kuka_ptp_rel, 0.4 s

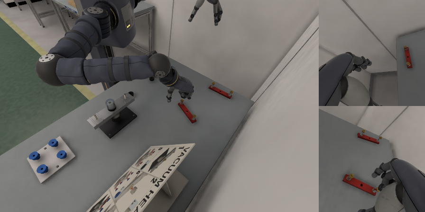R joints 82 87 -79 106 101 -57 -18, 484 -399 120, 0 0 -100, 83 56 0, 49, tips 15 3 124, 15 91 126, 6 44 75, -10 40 66, -22 39 60. L joints 111 4 -79 85 -107 99 -102, 523 -84 313, 0 0 -100, -100 0 0, 96, tips 15 12 123, 21 -106 124, 4 -106 125, -13 -107 122, -28 -104 102. Torso joints 621. Base. Camera 487 -830 587, -12 61 -78, 97 23 3

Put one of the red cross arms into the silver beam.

R: PTP_REL {A1 -1.84, A2 -8.60, A3 -1.30, A4 -8.51, A5 1.40, A6 1.57, A7 -6.57}
L: PTP_REL {A1 -0.08, A2 0.04, A3 -0.05, A4 0.20, A5 -0.06, A6 -0.02, A7 0.15}
SET_torso({t1 1.1})
